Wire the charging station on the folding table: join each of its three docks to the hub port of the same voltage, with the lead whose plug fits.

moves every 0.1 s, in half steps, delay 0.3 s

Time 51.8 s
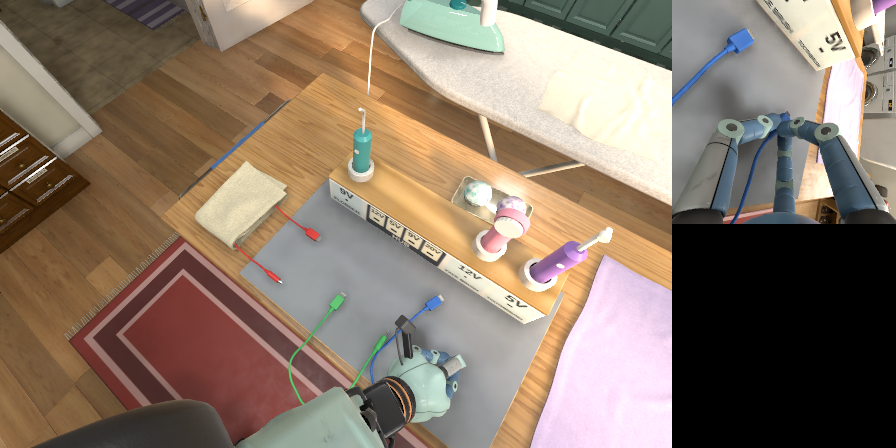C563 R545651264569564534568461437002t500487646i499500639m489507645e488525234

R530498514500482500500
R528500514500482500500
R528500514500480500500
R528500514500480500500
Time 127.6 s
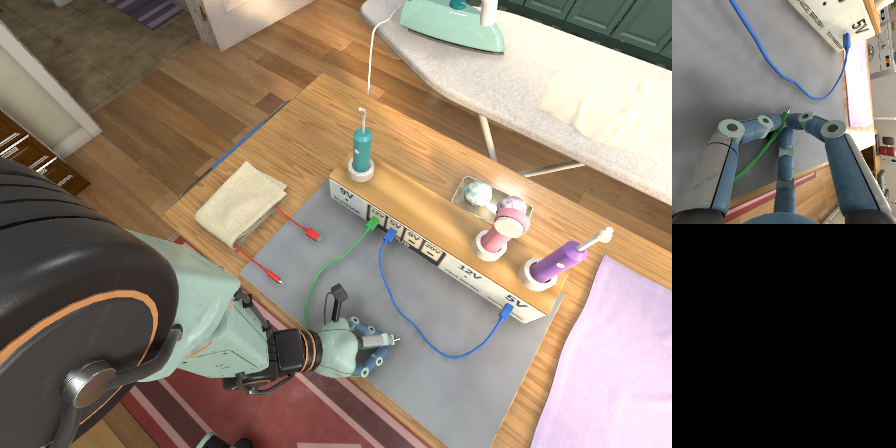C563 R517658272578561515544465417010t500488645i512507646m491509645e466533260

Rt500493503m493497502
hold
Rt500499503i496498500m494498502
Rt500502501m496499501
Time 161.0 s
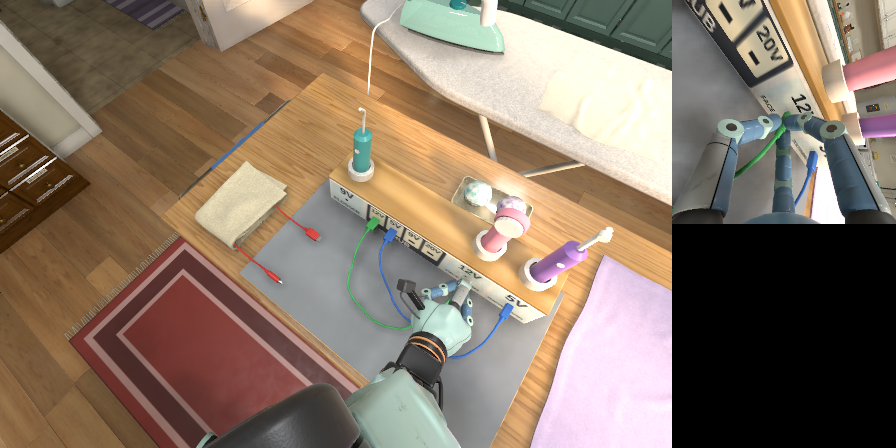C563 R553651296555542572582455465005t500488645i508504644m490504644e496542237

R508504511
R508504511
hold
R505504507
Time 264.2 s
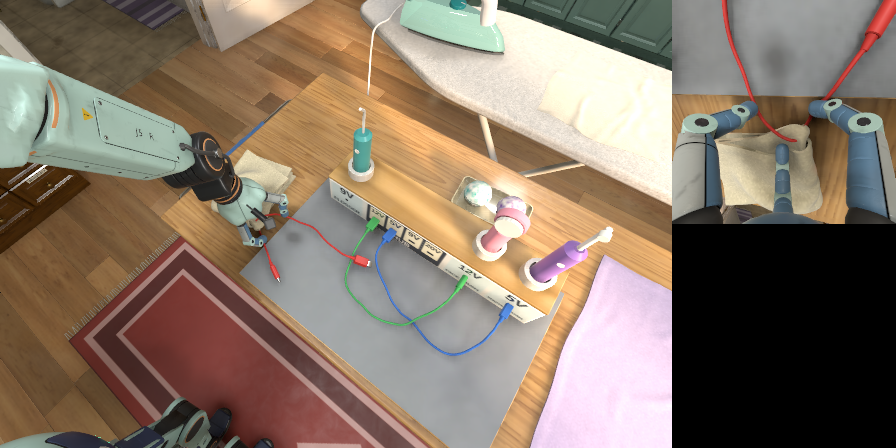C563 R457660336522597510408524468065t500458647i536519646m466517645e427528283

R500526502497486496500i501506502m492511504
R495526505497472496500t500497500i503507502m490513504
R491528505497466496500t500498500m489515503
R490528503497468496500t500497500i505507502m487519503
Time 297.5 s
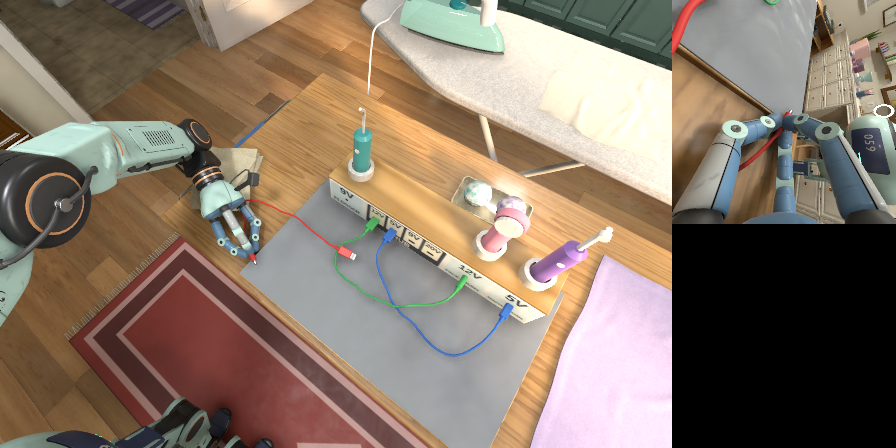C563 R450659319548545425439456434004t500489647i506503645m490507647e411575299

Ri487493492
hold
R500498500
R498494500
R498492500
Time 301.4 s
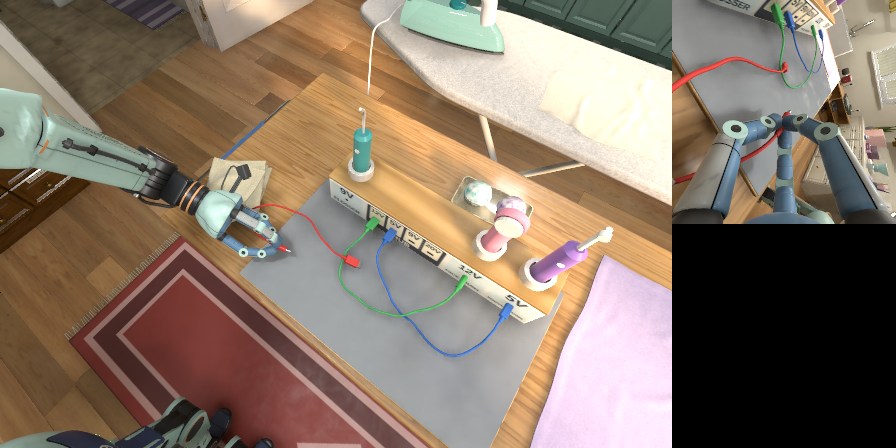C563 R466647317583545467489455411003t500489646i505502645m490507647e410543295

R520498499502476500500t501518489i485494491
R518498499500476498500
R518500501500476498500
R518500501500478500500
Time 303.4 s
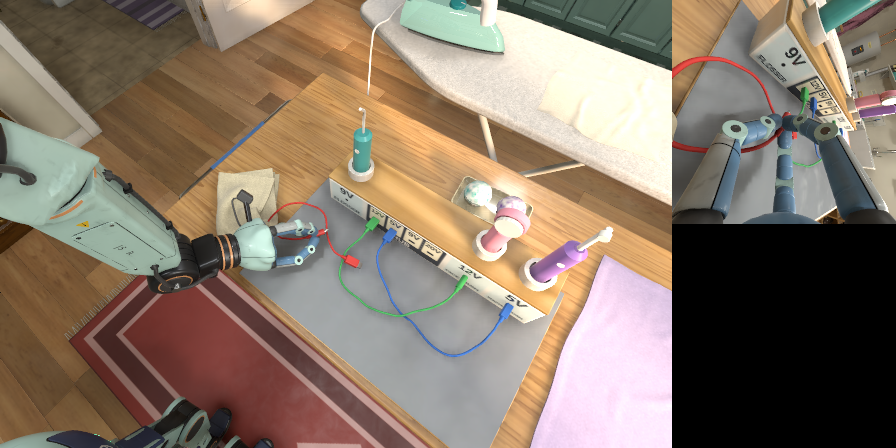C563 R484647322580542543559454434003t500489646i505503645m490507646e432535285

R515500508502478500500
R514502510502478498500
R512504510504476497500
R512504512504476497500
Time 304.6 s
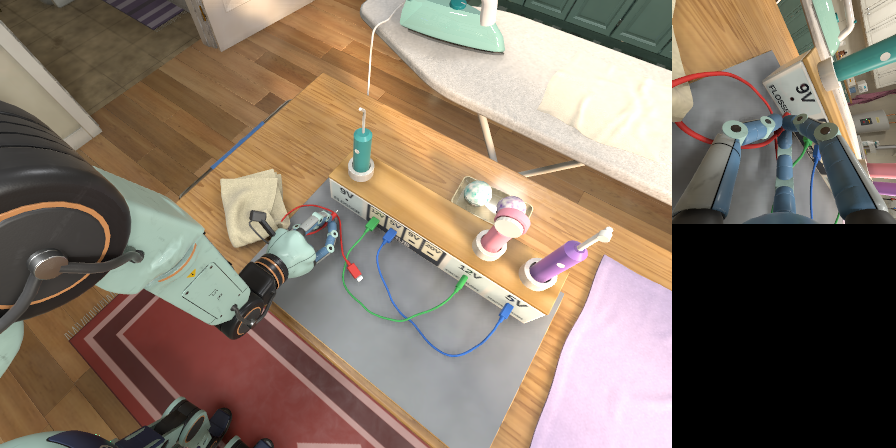C563 R492649330552535578582453467003t500489646i505503646m490507646e453541275

hold
hold
hold
hold
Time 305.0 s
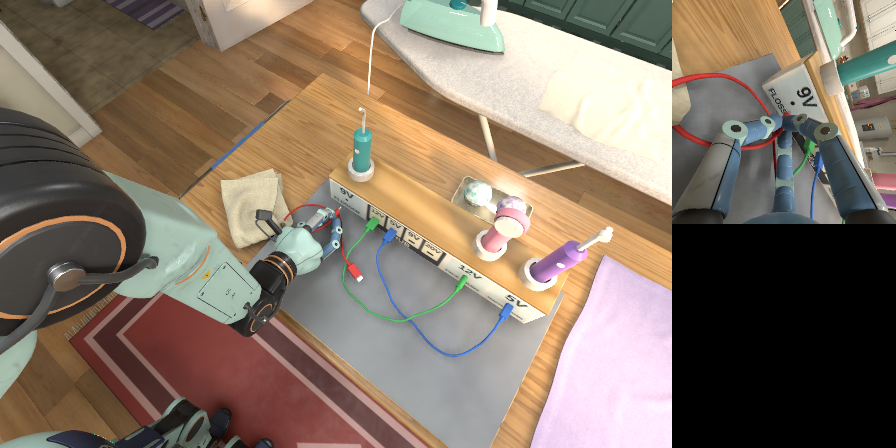C563 R493650332551536578582453468003t500489646i505503646m490507646e453542275

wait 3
R503500504
R505500507
R505500507
R505500507
R507500509
R507500509
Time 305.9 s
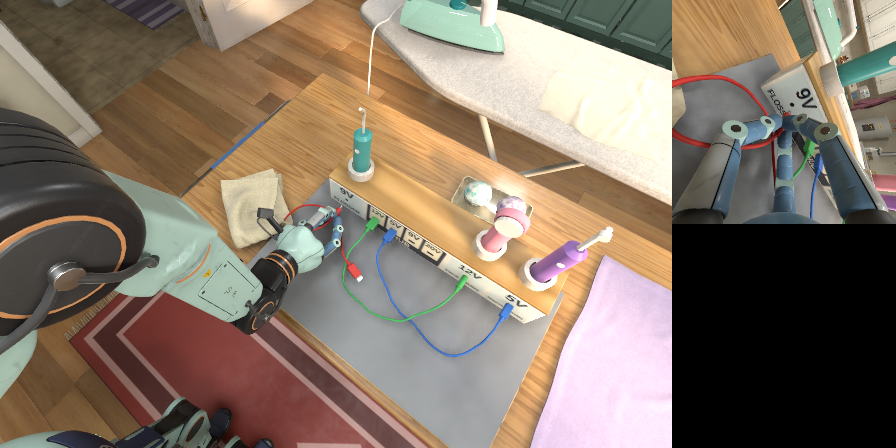C563 R494650333551536578582453468003t500489646i505503646m490507646e453542275

R507500509
R507502507
hold
R502500502
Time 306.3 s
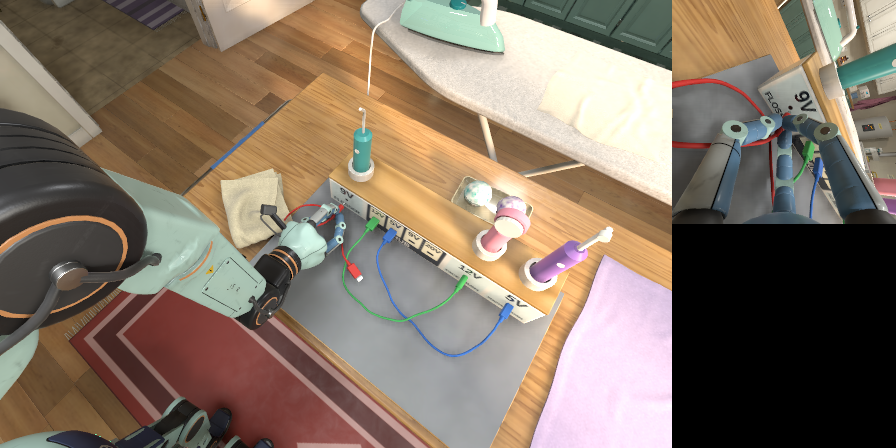C563 R495650335551536578582453468003t500489647i505502646m490506646e453542275

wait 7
Rt501520488m522480480
R498500500
R494500499
R491500497
R490500498
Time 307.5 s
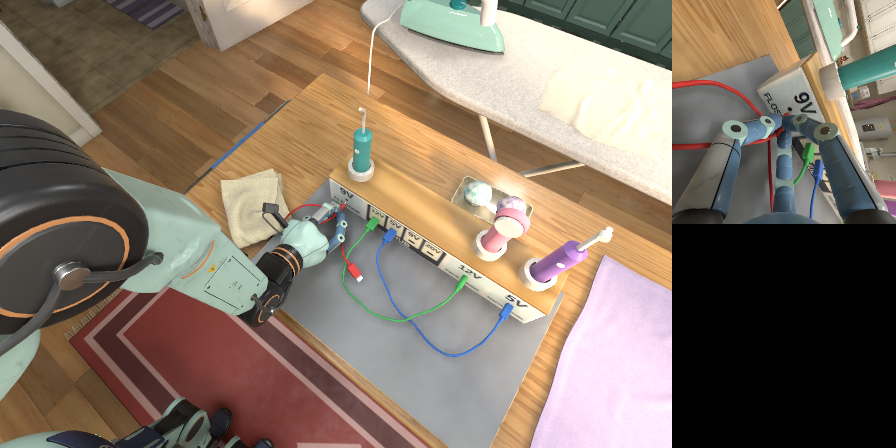C563 R495650335551536578582453468003t500489647i505502645m490506646e453542275

R490500498
R490500498
R490500498
R489500496
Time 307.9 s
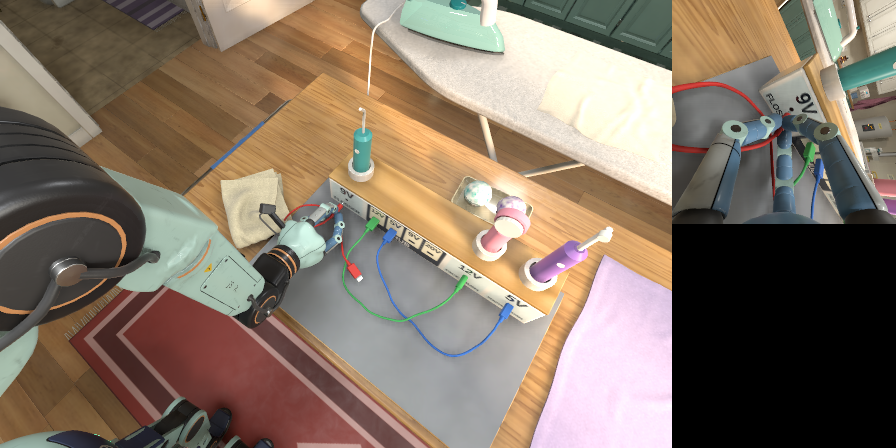C563 R494650335551535578582453468003t500489647i505502645m490506646e452542276

R489500496
R489500496
R489502496
R489502496
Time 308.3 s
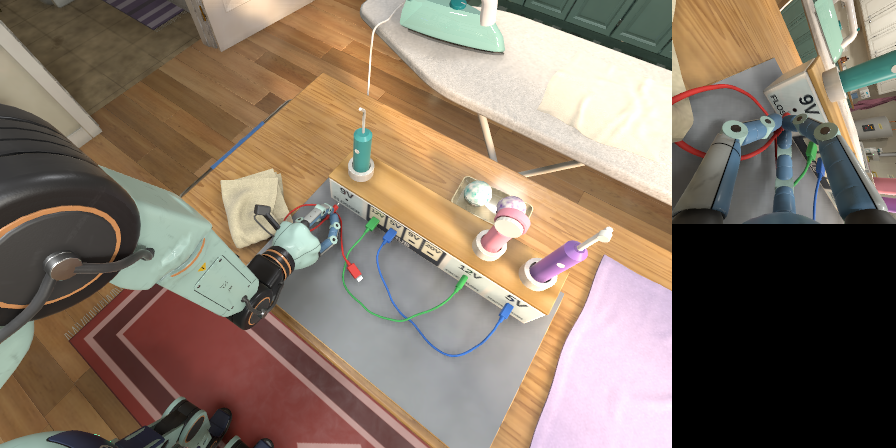C563 R491650334551536578582453468003t500489647i505502645m490506646e452542276

R489502496
R494506499
R498510500t501520488
R500510500
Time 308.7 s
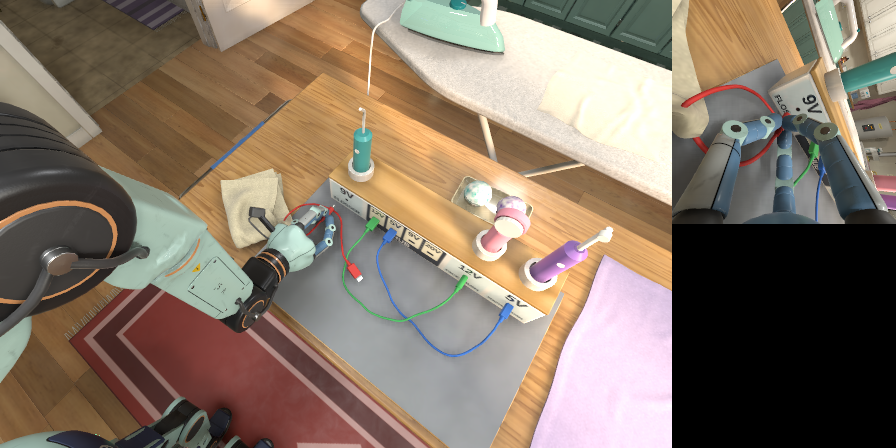C563 R489651333551536578582453468003t500489647i505502646m490506646e451542277

R500506500
Rt501520487
hold
hold
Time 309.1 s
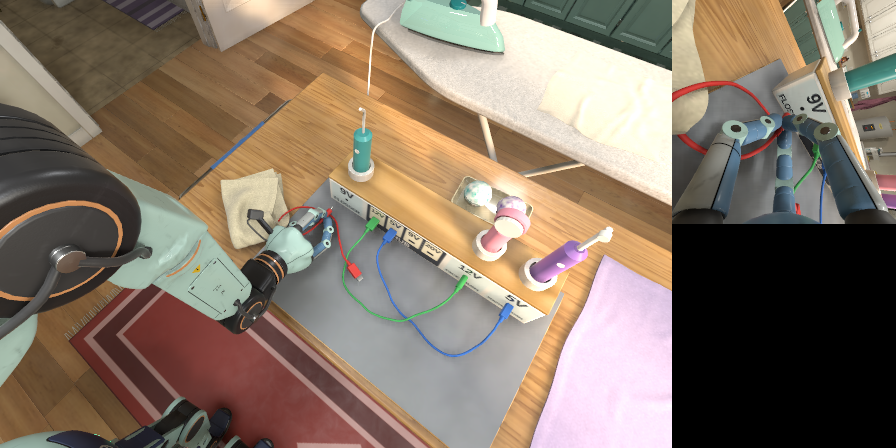C563 R489652333551536578582453468003t500489647i505502645m490506646e451544277

hold
R504498499
R508496499
R510494498
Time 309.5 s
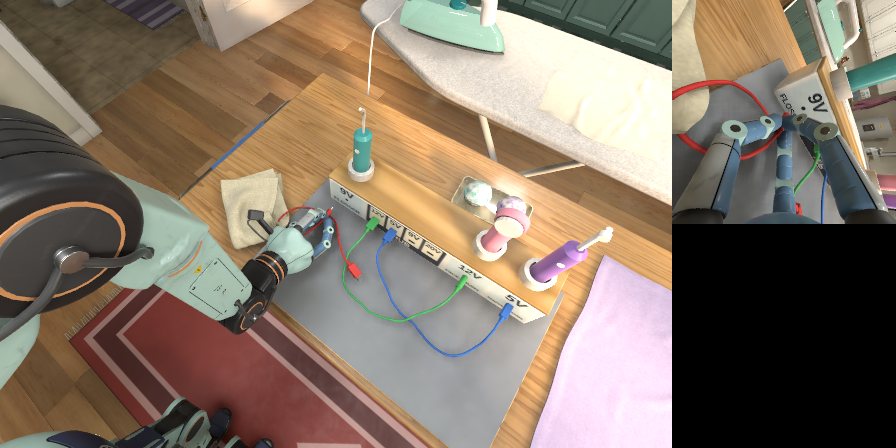C563 R489652333551536578582453468003t500489646i505502645m490506646e451544277

R510492498
R510494498
R510494498
R510494498
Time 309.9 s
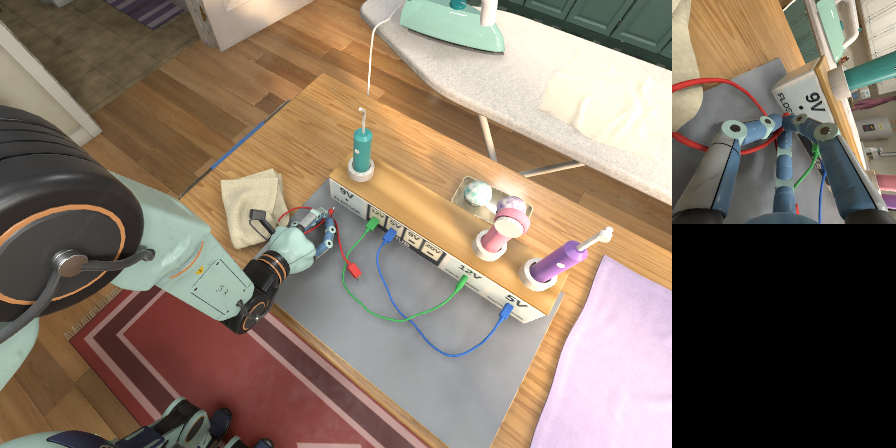C563 R490651333551536579582453468003t500489646i505502645m490506646e452543276

R510494498
R512494498t501521488
R512494498
R510494498t501521488
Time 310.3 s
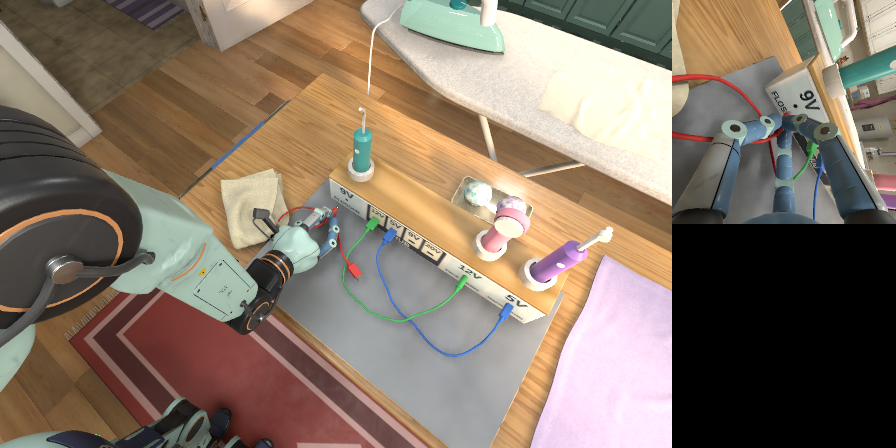C563 R492650332551536578582453468003t500489646i505502645m490506646e453542275

R510494498t501521488
R510494497t501521487
R510494497
R510496498
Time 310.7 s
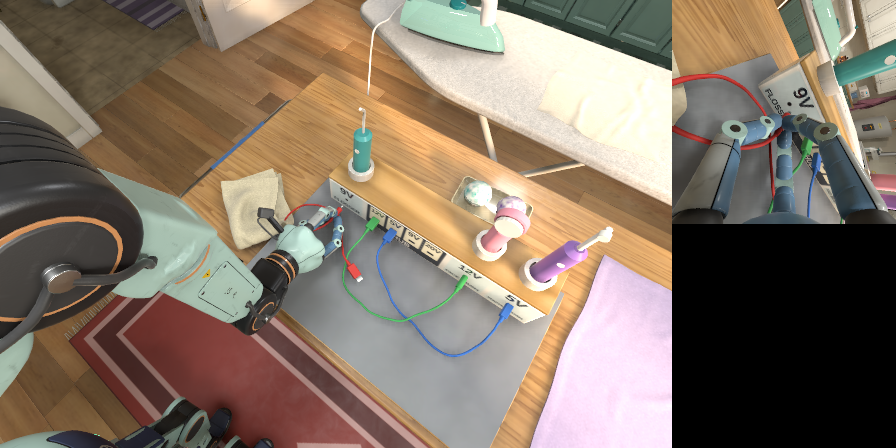C563 R494649332551535578582453468003t500489646i505502645m490506646e454540274

R510498498
R510498497
R512496496
R512496496
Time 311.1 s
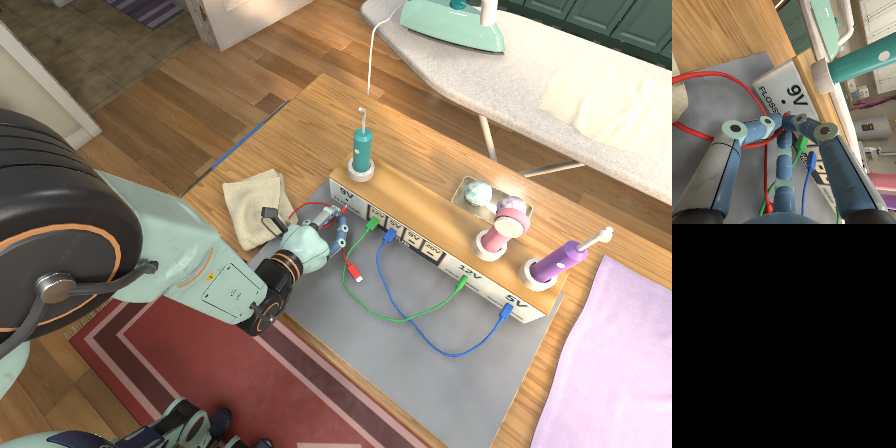C563 R497648331551535579582453468003t500489646i505502645m490506646e455540272

R512498498
R510498498
R510498498
R510496498
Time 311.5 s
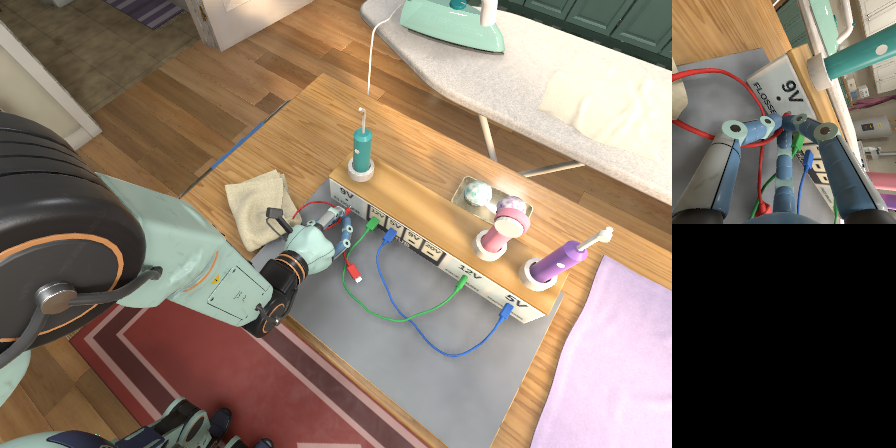C563 R499647331551536578582453468003t500489646i505502645m490506646e456539271

R510496498
R506498499
hold
hold
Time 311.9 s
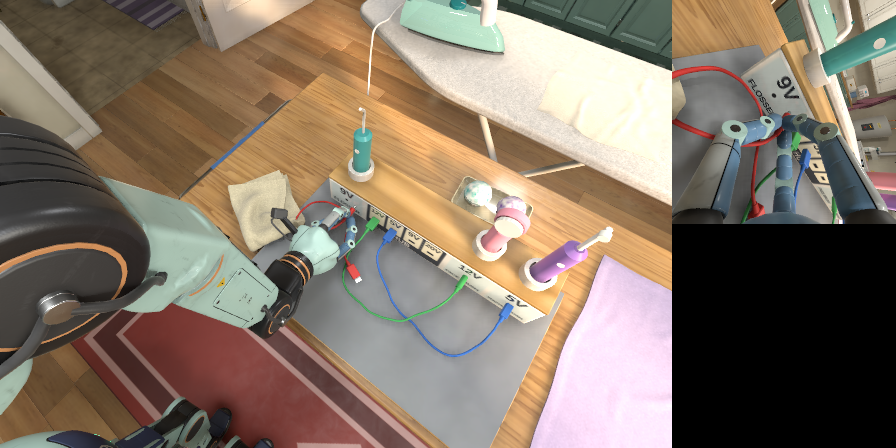C563 R501647330551535578582453468003t500489646i505502645m490506646e457539270

R496502503
R490504503
R489506506
R491506505
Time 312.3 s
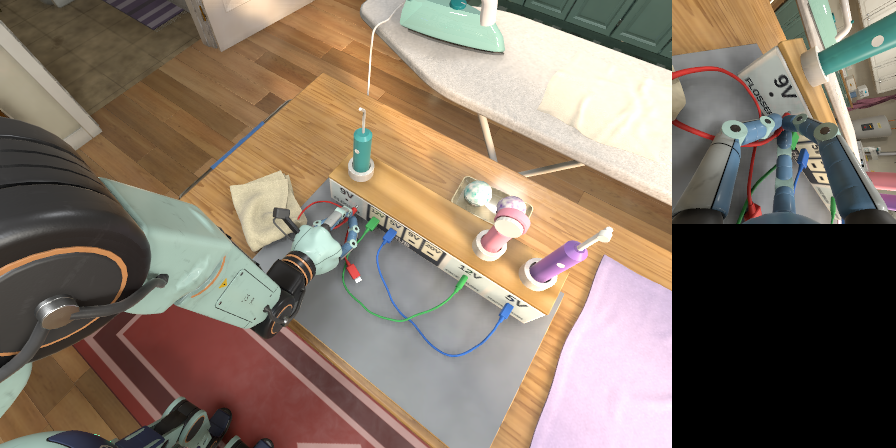C563 R501647331551536578582453468003t500489646i505502645m490506646e457539270

R491506505t501521487m522481480
R490506503
R488506504t501521487
R489506506t501521487
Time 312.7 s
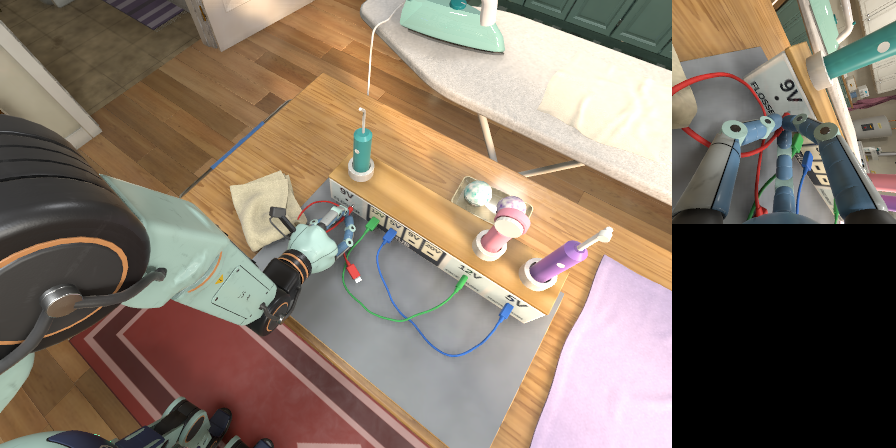C563 R499648332551535578582453468003t500489646i505502645m490506646e456540272

R491506505t501521487
R491506505t501521487
R491506507t501521487
R493504509t501521487
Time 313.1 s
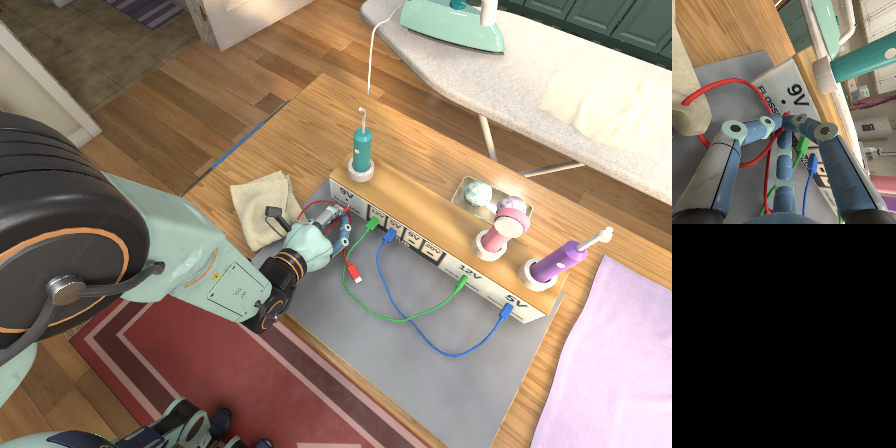C563 R497649333551536578582453468003t500489646i505502645m490506646e455541273

R498504510t501521487
R500504510t501521487
R499502506t501521487
Rt501521487
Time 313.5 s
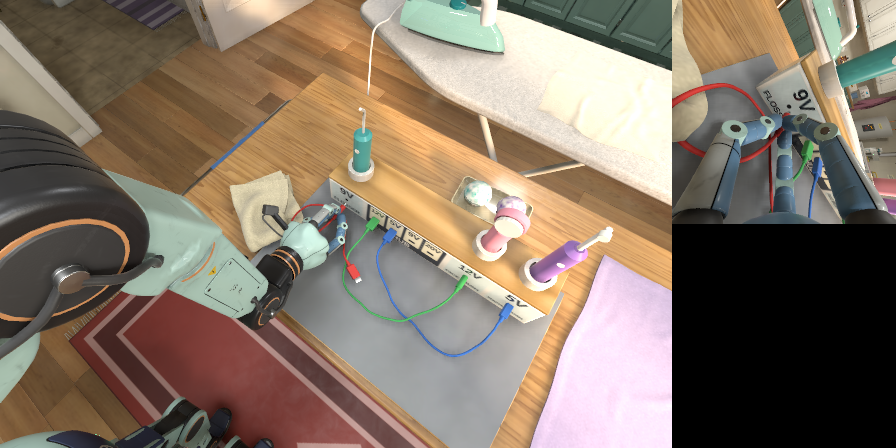C563 R496650335551536579582453468003t500489646i505502645m490506646e454542275

Rt501521487
Rt501521487
Rt501521487
Rt501521487
Rt501521487
Rt501521487
Rt501521487
Rt501521487
R500500502t501521487
R503498504t501521487
R503498506t501521487
Rt501521487
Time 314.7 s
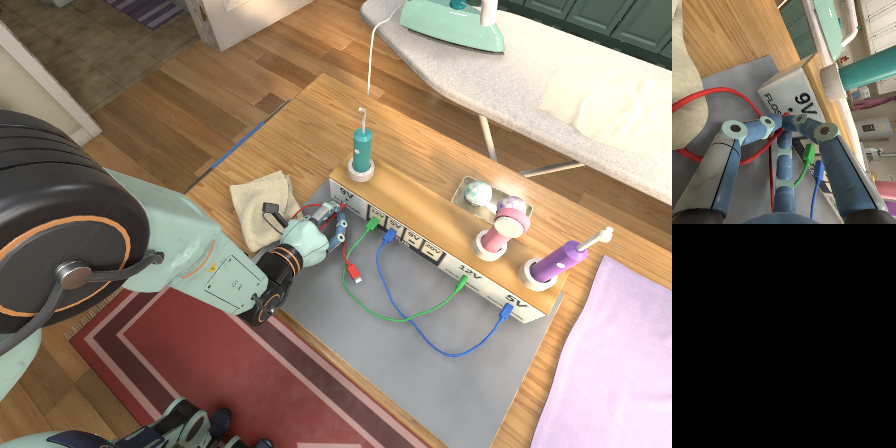C563 R495651335551536578582453468003t500489646i505502645m490506646e453543275

R500500502t501521487
R500500502t501521487
R502500502t501521487
R502500502t501521487
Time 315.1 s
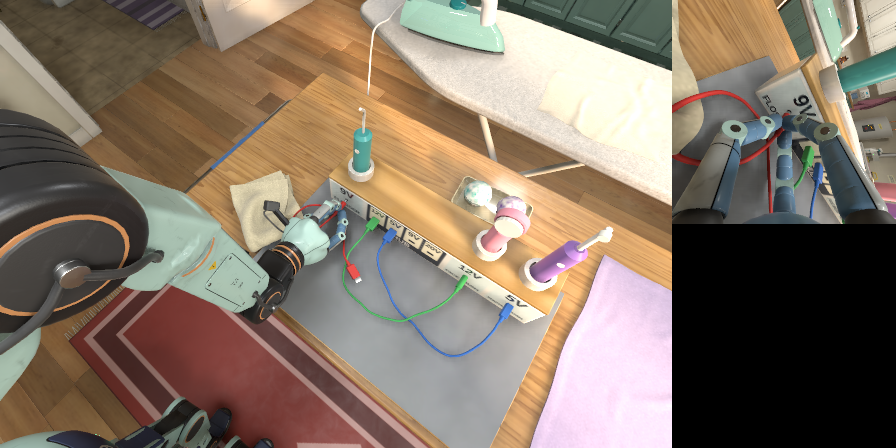C563 R496650336551536578582453468003t500489646i505502645m490506646e453543275

R503502504t501521487
Rt501521487
R503500504t501521487
R503500504t501521487
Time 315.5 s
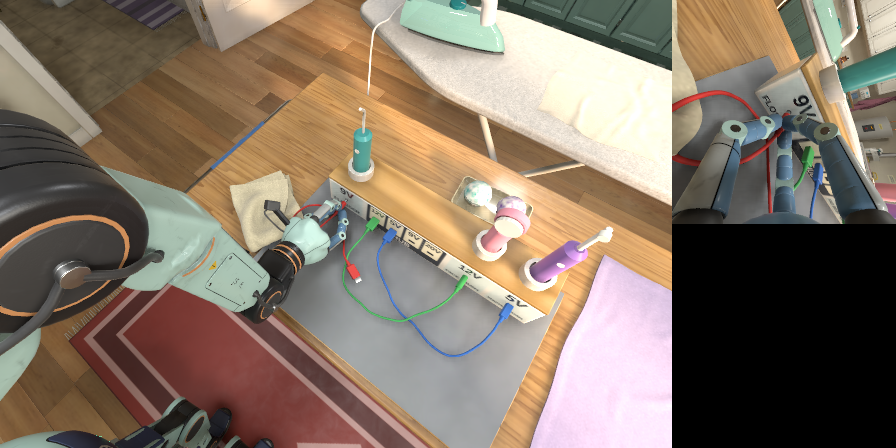C563 R496650337551536578582453468003t500489646i505502645m490506646e453543275

R503500504t501521487
R503500506t501521487
Rt501521487
R505500505t501521487m522481481
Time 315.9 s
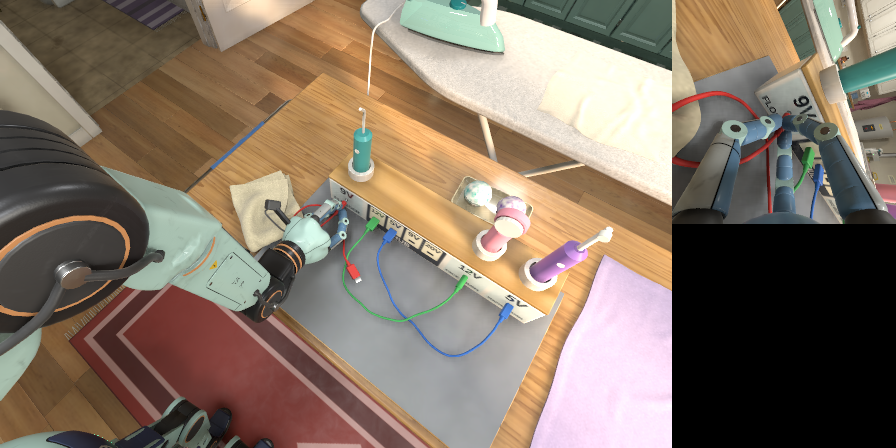C563 R496650337551536578582453468003t500489646i505502645m490506646e453543275

R505500505t501521487
R505500505t501521487
R505500507t501521487
Rt501521487
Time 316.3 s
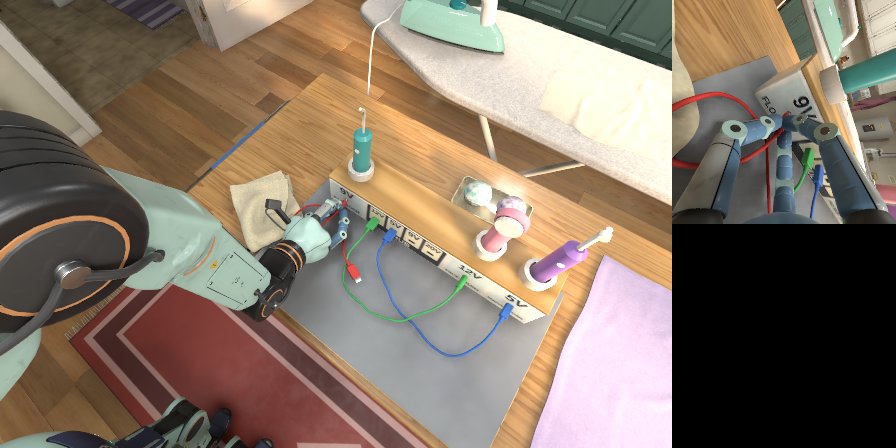C563 R497650337551536578582453468003t500489646i505502645m490506646e453543275

R500500500t501521487
Rt501521487
Rt501521487
Rt501521487
Rt501521487
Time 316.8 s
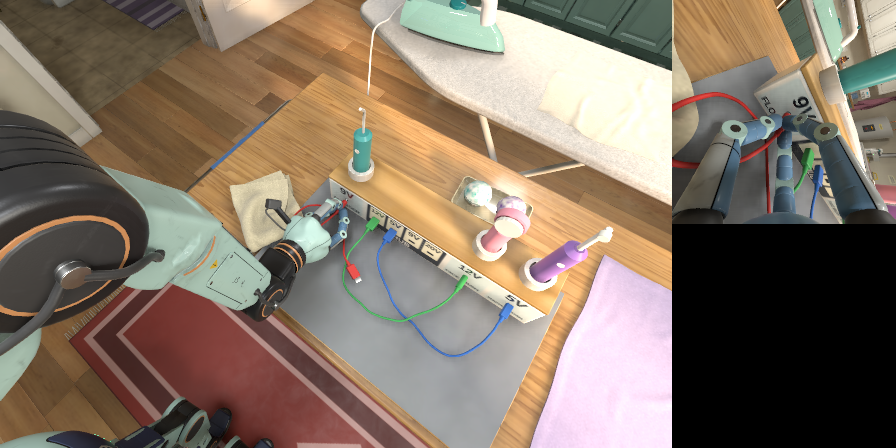C563 R497650337551536578582453468003t500489646i505502645m490506646e453543275

Rt501521487
Rt501521487
Rt501523485i485493491m525479478
R502500502t501524484m525479477
Rt501524484
R505500503t501524485
Rt501524485
R505500505t501524485
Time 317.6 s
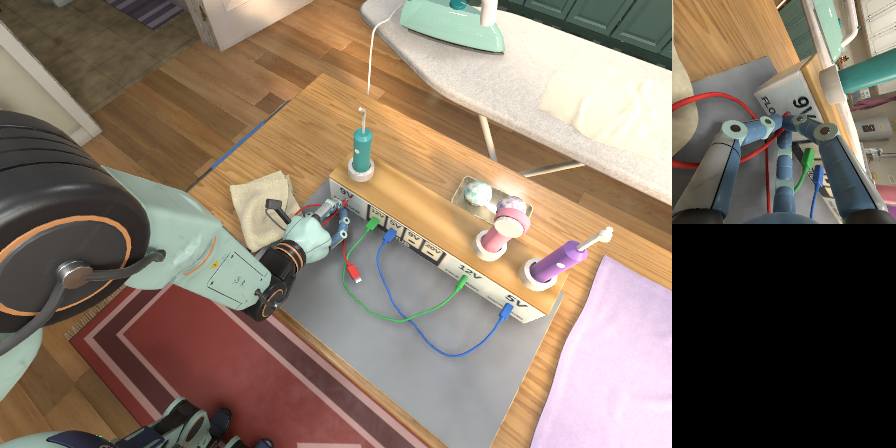C563 R497650337551536578582453468003t500490646i505502645m490507646e453543275

Rt501524485
R507500507t501524485
Rt501524485
R507502507t501524485
R507502509t501524485
Rt501524485
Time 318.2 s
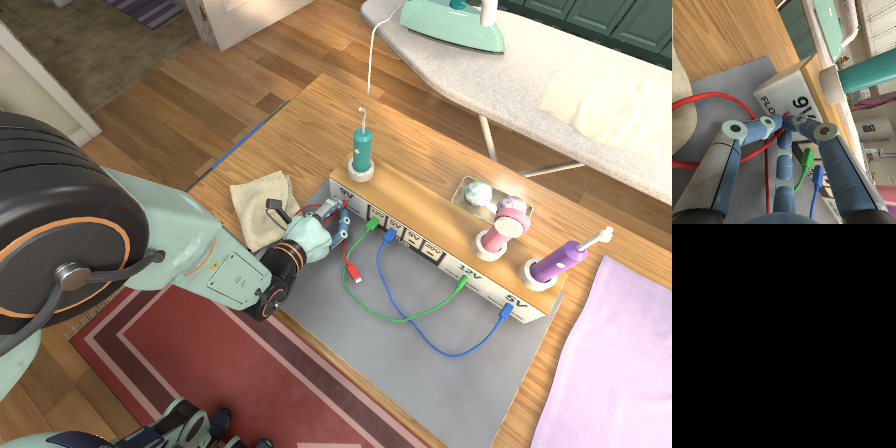C563 R497650337551536579582453468003t500490646i505502645m490506646e453543275

R507502509t501524485
R507502509t501524485
Rt501524485
R505500507t501524485
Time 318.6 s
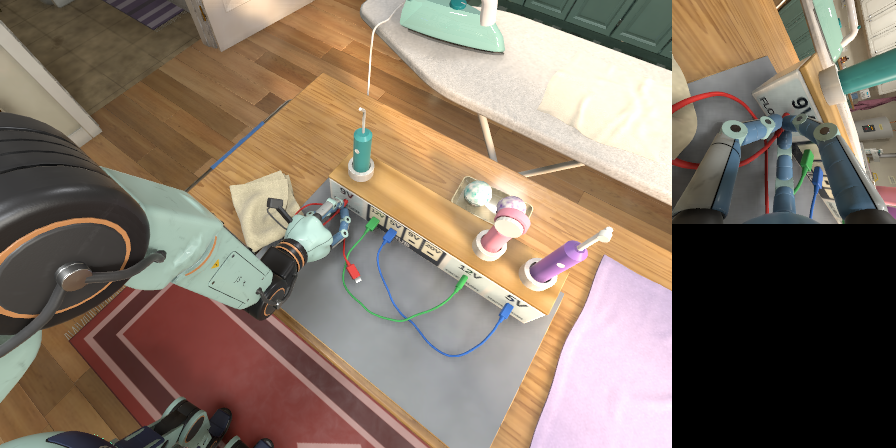C563 R497650338551536579582453468003t500490646i505502645m490506646e453543275

Rt501524485
R507502509t501524485
Rt501524485
R508502511t501524485m525478477
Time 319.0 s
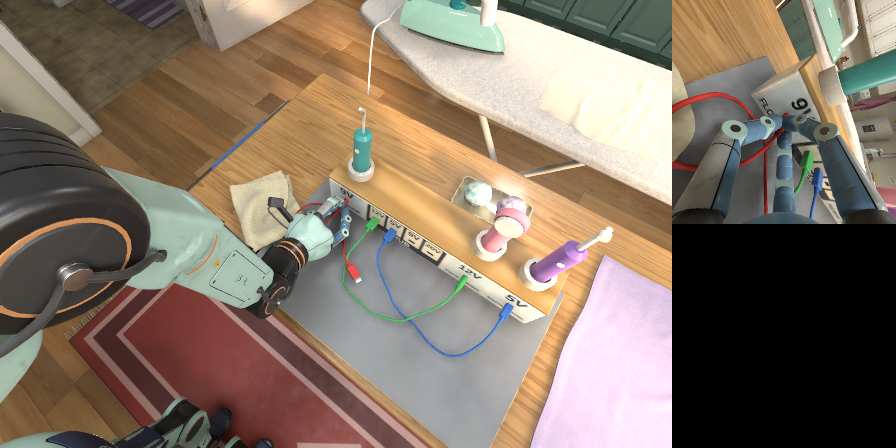C563 R498650338551536579582453468002t500490646i505502645m490506646e453543275

R510502513t501524485
Rt501524484
R510502513t501524484
Rt501524484
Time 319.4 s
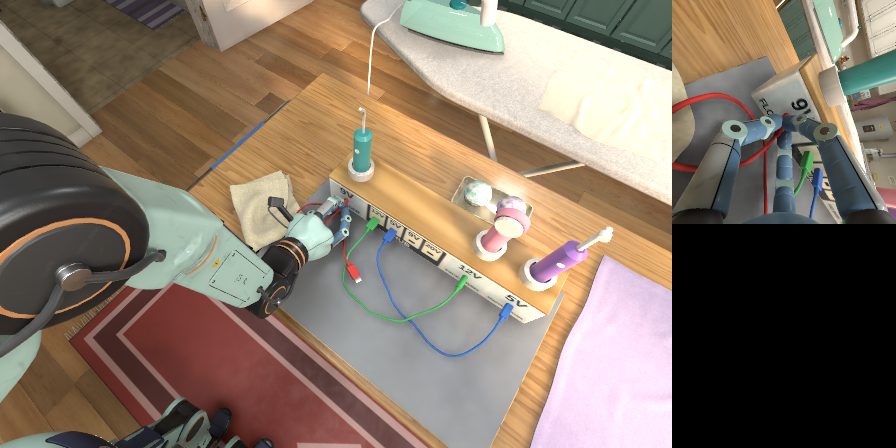C563 R498650338551536578582453468002t500490646i505502645m490506646e453543275

Rt501524484m526478476
Rt501524484
Rt501524484
R505500503t501524484
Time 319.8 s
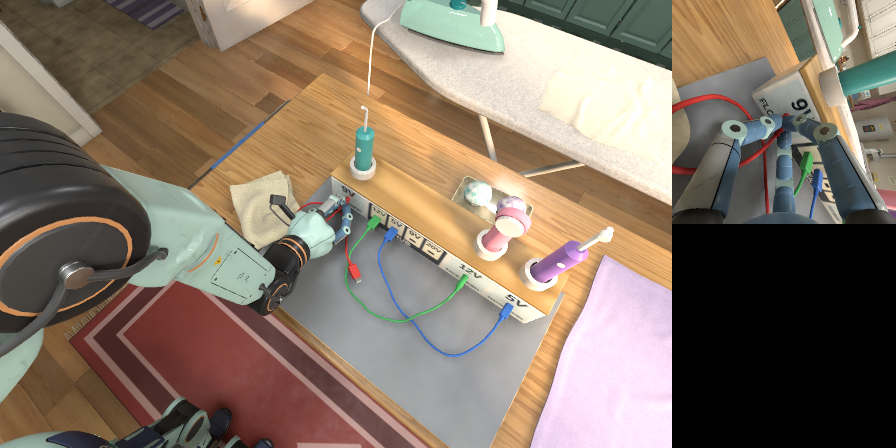C563 R498650339551536578582453468002t500490646i505502645m490506646e453543276

R502500502t501524484
R500502502t501524484
R500502500t501524484
R497500496t501524484
R497500494t501524484
Rt501524484
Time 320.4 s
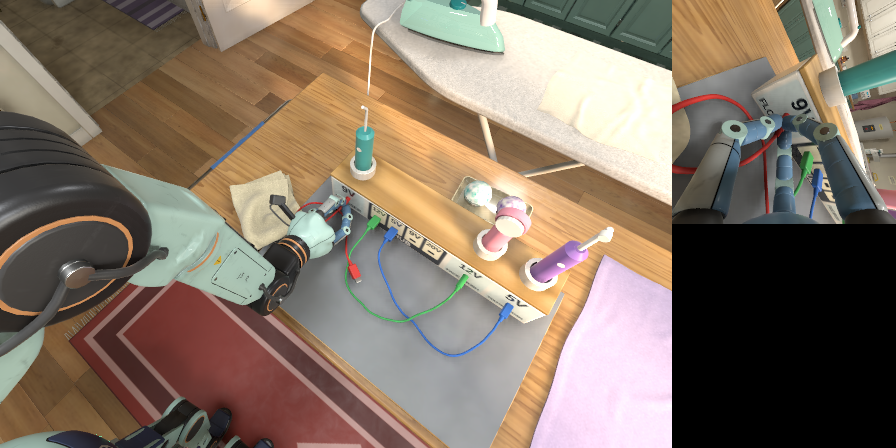C563 R498650339551535578582453468003t500490646i505502645m490506646e453543276

Rt501524484
Rt501524484
Rt501524484
Rt501524484
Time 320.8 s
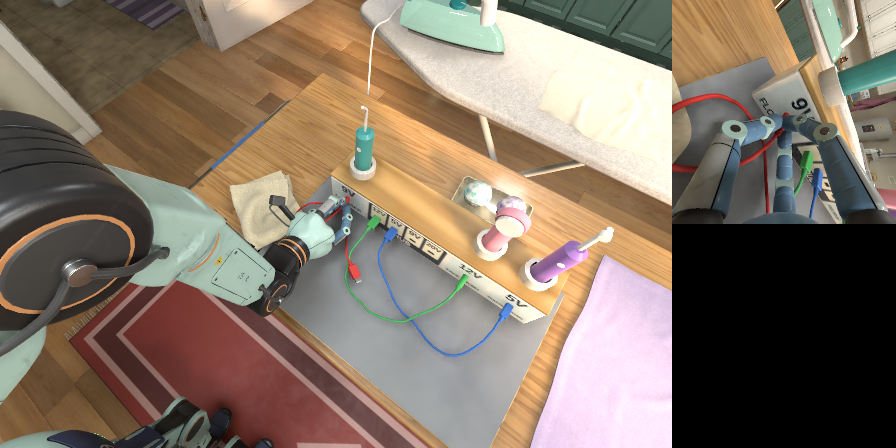C563 R498650339551535579582453468003t500490646i505502646m490507646e453543275

Rt501524484
R495502495t501524484
Rt501524484
Rt501524484
R497500492t501524484
Rt501524484
R495502493t501524484i484493490
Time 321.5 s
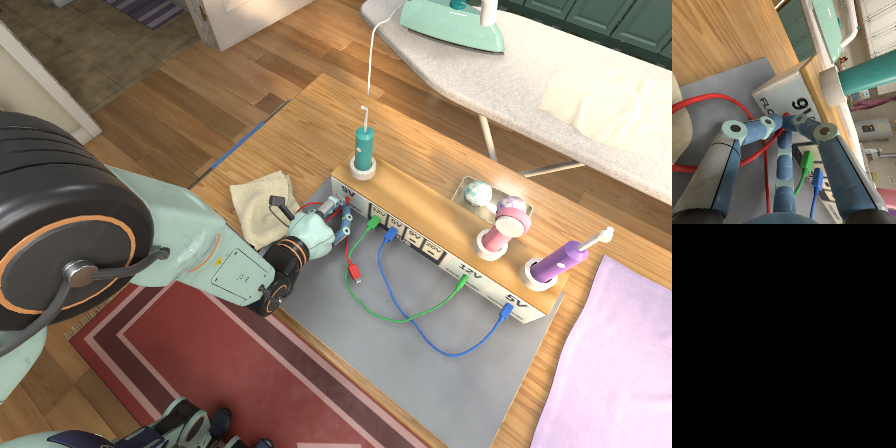C563 R498650339551535579582453468003t500490646i505502646m490507646e453544276

R493502493t501524484
R500498500500500500500t501524484
R500500500t501524484
R500500498t501524484m525478476
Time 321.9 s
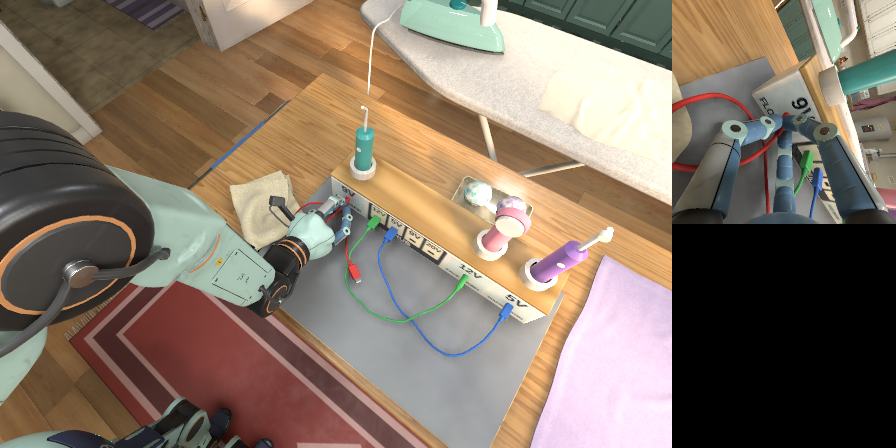C563 R498650339551535579582453468003t500490646i505503646m490507646e453544275

Rt501524484
Rt501524484
Rt501524484
Rt501524484
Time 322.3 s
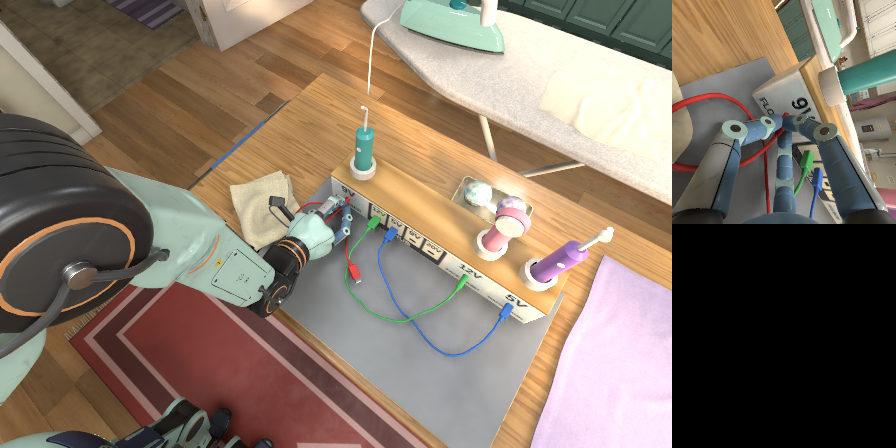C563 R498650339551535579582453468003t500490646i505502646m490507646e453544275

R500500498498500500500t501518489i488495493m520482483
Rt500507497i496498498m507493496
Rt500499500i501501500m499500500
R500502500t500497500i503502500m498501500
Rt500496499i504502499m497502499
Ri503502500
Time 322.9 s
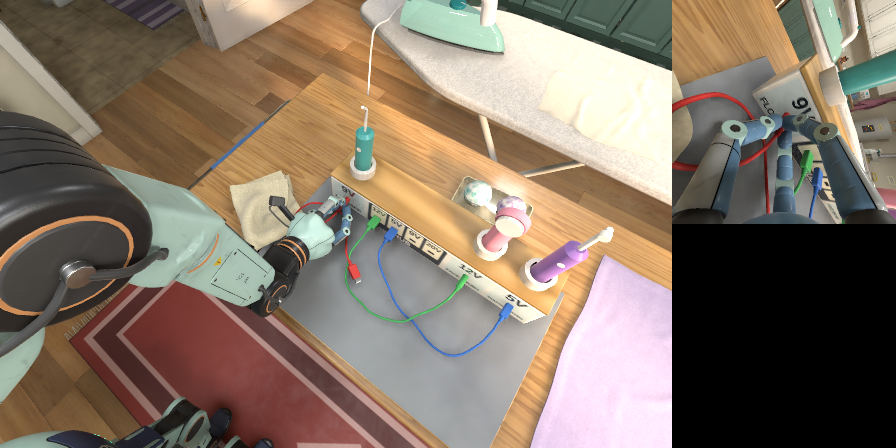C563 R498650339551536578582453468005t500488647i506503646m489507647e453543275

Rm498501500
Ri505503501m499499501
Rt500497501i506504501m498500501
R500498498i506504501
R497496496t500496501i505503501m497501500
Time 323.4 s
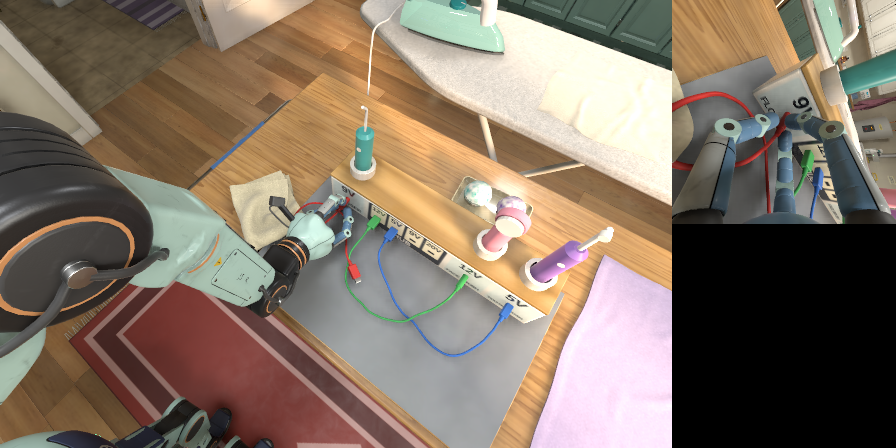C563 R498651339551536578582453468013t500485646i509505646m486509646e453543275

R495494495i503502500
R495492493t500498500i502501500m498501500
R495486493
R493478491t500499500i501501500m499501500
